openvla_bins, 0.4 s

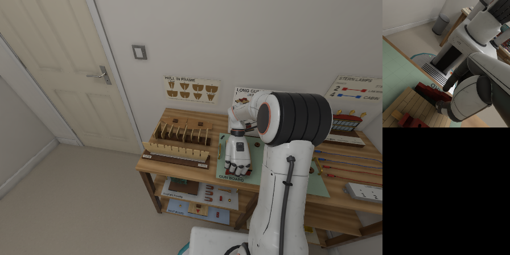R 234 215 785, 0 72 69, -4 69 -72, 13, tips 22 42 177, 22 91 178, 9 62 105, -14 57 94, -30 56 84. Base. Camera 1538, 0 -72 -70

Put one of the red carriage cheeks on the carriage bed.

128 128 128 128 128 128 8 128 134 128 129 123 128 128 128 128 128 128 128 128 128 128 128 128 128
